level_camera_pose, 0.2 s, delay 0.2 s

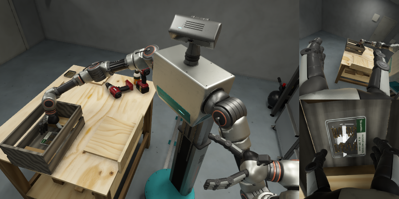R -574 1034 858, -6 97 -24, -97 0 23, 118, tips 0 -69 145, 23 67 146, 0 67 147, -23 67 147. L 208 521 347, -97 7 24, 21 -25 94, 126, tips 0 76 145, 23 -74 147, 0 -74 147, -23 -74 147. Base. Camera 1993, 3 65 76, 100 -4 0
R356759464494597476403500523118t500500500i500500500m500500500r500500500 L552630337403507524521475594126t500500500i500500500m500500500r500500500 B500500500

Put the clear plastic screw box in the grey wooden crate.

R357739468493596472403500523125t500495500i500505500m500505500r500505500
